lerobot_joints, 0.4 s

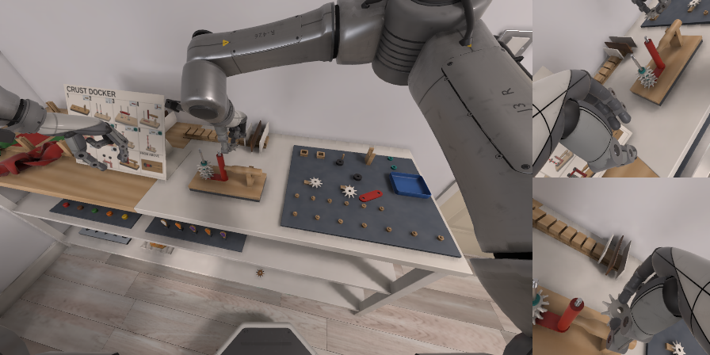R joints 111 24 -88 87 -105 83 -73, 597 109 190, 4 6 -100, 95 -31 2, 12, tips 16 31 125, 17 70 127, 7 48 67, -11 46 60. L joints 117 107 -126 108 -55 43 145, 511 407 203, 0 0 -100, -78 62 0, 30, tips 15 -28 135, 26 -74 136, 7 -74 135, -11 -44 71. Torso joints 631. Base. Head 0 46. Camera 136 3 531, 70 0 -72, 0 -100 0
{"right_j1.pos": 111.3, "right_j2.pos": 24.4, "right_j3.pos": -88.2, "right_j4.pos": 87.0, "right_j5.pos": -105.2, "right_j6.pos": 83.1, "right_j7.pos": -73.5, "right_grip.pos": 11, "right_thumb_x.pos": 16.2, "right_thumb_y.pos": 31.2, "right_thumb_z.pos": 125.3, "right_index_x.pos": 17.3, "right_index_y.pos": 69.5, "right_index_z.pos": 127.4, "right_middle_x.pos": 7.1, "right_middle_y.pos": 48.4, "right_middle_z.pos": 67.3, "right_ring_x.pos": -10.9, "right_ring_y.pos": 46.3, "right_ring_z.pos": 60.4, "left_j1.pos": 116.9, "left_j2.pos": 107.0, "left_j3.pos": -126.1, "left_j4.pos": 107.5, "left_j5.pos": -55.2, "left_j6.pos": 43.5, "left_j7.pos": 145.1, "left_grip.pos": 29, "left_thumb_x.pos": 14.7, "left_thumb_y.pos": -27.6, "left_thumb_z.pos": 134.7, "left_index_x.pos": 25.5, "left_index_y.pos": -73.7, "left_index_z.pos": 135.9, "left_middle_x.pos": 6.7, "left_middle_y.pos": -73.5, "left_middle_z.pos": 135.4, "left_ring_x.pos": -10.9, "left_ring_y.pos": -43.7, "left_ring_z.pos": 71.0, "t1.pos": 630.6, "forward.pos": 0.0, "left.pos": 0.0, "turn_left.pos": 0.0, "pan.pos": 0.1, "tilt.pos": 45.7}

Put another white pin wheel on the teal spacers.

{"right_j1.pos": 111.7, "right_j2.pos": 13.6, "right_j3.pos": -87.0, "right_j4.pos": 70.1, "right_j5.pos": -105.4, "right_j6.pos": 81.1, "right_j7.pos": -80.0, "right_grip.pos": 0, "right_thumb_x.pos": 19.1, "right_thumb_y.pos": 50.2, "right_thumb_z.pos": 118.5, "right_index_x.pos": 21.2, "right_index_y.pos": 51.1, "right_index_z.pos": 119.2, "right_middle_x.pos": 7.1, "right_middle_y.pos": 48.4, "right_middle_z.pos": 67.2, "right_ring_x.pos": -10.9, "right_ring_y.pos": 46.3, "right_ring_z.pos": 60.3, "left_j1.pos": 117.0, "left_j2.pos": 106.9, "left_j3.pos": -126.1, "left_j4.pos": 107.6, "left_j5.pos": -55.2, "left_j6.pos": 43.5, "left_j7.pos": 145.2, "left_grip.pos": 29, "left_thumb_x.pos": 14.9, "left_thumb_y.pos": -27.6, "left_thumb_z.pos": 134.7, "left_index_x.pos": 25.5, "left_index_y.pos": -73.7, "left_index_z.pos": 135.8, "left_middle_x.pos": 6.6, "left_middle_y.pos": -73.6, "left_middle_z.pos": 135.3, "left_ring_x.pos": -10.9, "left_ring_y.pos": -43.8, "left_ring_z.pos": 71.0, "t1.pos": 630.6, "forward.pos": 0.1, "left.pos": 0.2, "turn_left.pos": 0.0, "pan.pos": 0.2, "tilt.pos": 45.6}
